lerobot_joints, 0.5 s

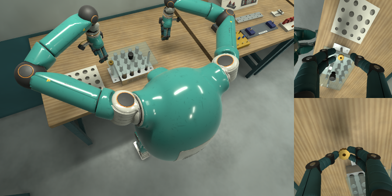R joints 82 60 -61 99 91 -96 -112, 468 -205 1000, 0 -1 -100, -98 20 -1, 20, tips 0 -18 145, 12 19 146, -12 20 146. L joints 91 75 -61 117 -73 98 83, 382 230 1085, 0 0 -100, 94 33 0, 36, tips 0 27 146, 12 -26 146, -12 -26 147. Torso joints 487. Base. Camera -211 302 1771, 37 -26 -89, -43 -90 8
{"right_j1.pos": 81.6, "right_j2.pos": 59.8, "right_j3.pos": -61.0, "right_j4.pos": 99.4, "right_j5.pos": 91.3, "right_j6.pos": -96.0, "right_j7.pos": -111.8, "right_grip.pos": 16, "right_thumb_x.pos": 0.0, "right_thumb_y.pos": -18.0, "right_thumb_z.pos": 144.8, "right_index_x.pos": 11.5, "right_index_y.pos": 18.7, "right_index_z.pos": 146.0, "right_middle_x.pos": -11.5, "right_middle_y.pos": 20.5, "right_middle_z.pos": 146.1, "left_j1.pos": 91.0, "left_j2.pos": 75.3, "left_j3.pos": -60.9, "left_j4.pos": 116.5, "left_j5.pos": -73.4, "left_j6.pos": 97.9, "left_j7.pos": 82.7, "left_grip.pos": 28, "left_thumb_x.pos": 0.0, "left_thumb_y.pos": 26.9, "left_thumb_z.pos": 145.6, "left_index_x.pos": 11.5, "left_index_y.pos": -25.8, "left_index_z.pos": 146.4, "left_middle_x.pos": -11.5, "left_middle_y.pos": -25.6, "left_middle_z.pos": 146.8, "t1.pos": 487.3, "forward.pos": 0.0, "left.pos": 0.0, "turn_left.pos": 0.0}

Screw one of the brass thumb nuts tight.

{"right_j1.pos": 86.8, "right_j2.pos": 48.9, "right_j3.pos": -59.7, "right_j4.pos": 106.9, "right_j5.pos": 93.9, "right_j6.pos": -99.9, "right_j7.pos": -140.9, "right_grip.pos": 5, "right_thumb_x.pos": 0.0, "right_thumb_y.pos": -5.0, "right_thumb_z.pos": 139.8, "right_index_x.pos": 11.5, "right_index_y.pos": 9.6, "right_index_z.pos": 143.1, "right_middle_x.pos": -11.5, "right_middle_y.pos": 9.4, "right_middle_z.pos": 142.2, "left_j1.pos": 93.0, "left_j2.pos": 66.8, "left_j3.pos": -68.2, "left_j4.pos": 115.3, "left_j5.pos": -77.4, "left_j6.pos": 92.1, "left_j7.pos": 133.9, "left_grip.pos": 28, "left_thumb_x.pos": 0.0, "left_thumb_y.pos": 27.0, "left_thumb_z.pos": 145.5, "left_index_x.pos": 11.5, "left_index_y.pos": -25.9, "left_index_z.pos": 146.3, "left_middle_x.pos": -11.5, "left_middle_y.pos": -25.7, "left_middle_z.pos": 146.8, "t1.pos": 487.5, "forward.pos": 0.0, "left.pos": 0.0, "turn_left.pos": 0.0}
